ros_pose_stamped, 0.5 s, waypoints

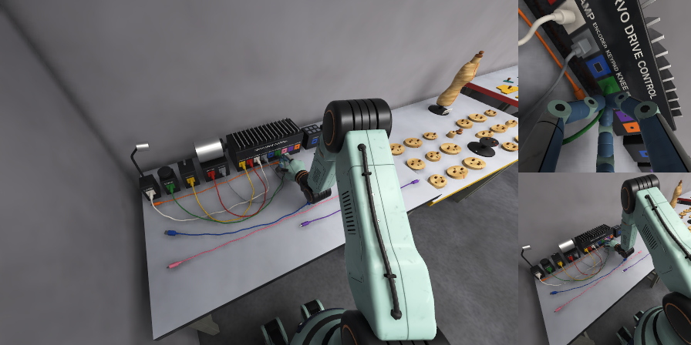R 609 -153 49, 97 3 -25, 16 -83 53, 1, tips 0 -7 144, 7 4 147, -8 6 145. Base. Camera 47 181 681, 62 -24 -75, -36 -93 0
pose: {position: {x: 0.6088, y: -0.1526, z: 0.0491}, orientation: {x: 0.754, y: 0.237, z: 0.591, w: 0.164}}
gripper: {position: 0.0008}
thumb: {thumb_x: 0.0000, thumb_y: -0.0073, thumb_z: 0.1445}
index: {index_x: 0.0072, index_y: 0.0041, index_z: 0.1467}
middle: {middle_x: -0.0076, middle_y: 0.0060, middle_z: 0.1452}
base: {forward: 0.0000, left: 0.0000, turn_left: 0.000}

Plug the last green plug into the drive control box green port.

pose: {position: {x: 0.6102, y: -0.1526, z: 0.0475}, orientation: {x: 0.740, y: 0.238, z: 0.607, w: 0.166}}
gripper: {position: 0.0003}
thumb: {thumb_x: 0.0000, thumb_y: 0.0010, thumb_z: 0.1392}
index: {index_x: 0.0063, index_y: 0.0037, index_z: 0.1462}
middle: {middle_x: -0.0017, middle_y: 0.0005, middle_z: 0.1419}
base: {forward: 0.0003, left: 0.0000, turn_left: 0.000}
